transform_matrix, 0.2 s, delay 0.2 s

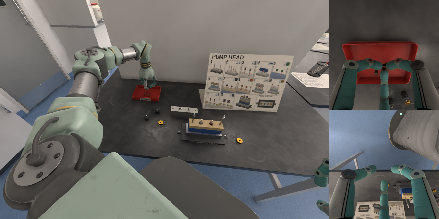R 326 -203 1032, 0 0 -100, 0 100 0, 41, tips 0 -29 146, 24 14 146, -24 14 146. L 545 524 864, 0 0 -100, 87 -49 0, 11, tips 0 14 133, 12 -6 132, -11 -6 132. Base. Head 37 46. Camera 90 49 1332, 56 42 -72, 60 -80 0
right matrix: -1.000 0.000 -0.002 0.326 0.000 1.000 -0.002 -0.203 0.002 -0.002 -1.000 1.032; gripper: 0.041; thumb: 0.000 -0.029 0.146; index: 0.024 0.014 0.146; middle: -0.024 0.014 0.146
left matrix: 0.493 0.870 -0.001 0.545 0.870 -0.493 -0.004 0.524 -0.004 0.001 -1.000 0.864; gripper: 0.011; thumb: 0.000 0.014 0.133; index: 0.012 -0.006 0.132; middle: -0.011 -0.006 0.132
base: 0.000 0.000 0.000
head: 0.642 0.800

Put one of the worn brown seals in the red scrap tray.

right matrix: -1.000 0.000 -0.003 0.326 0.000 1.000 -0.001 -0.203 0.003 -0.001 -1.000 1.032; index: 0.025 0.014 0.147; middle: -0.025 0.014 0.147
left matrix: 0.493 0.870 -0.001 0.543 0.870 -0.493 -0.004 0.522 -0.004 0.001 -1.000 0.842; gripper: 0.000; thumb: 0.000 0.012 0.131; index: 0.010 -0.005 0.131; middle: -0.009 -0.005 0.131
head: 0.640 0.800
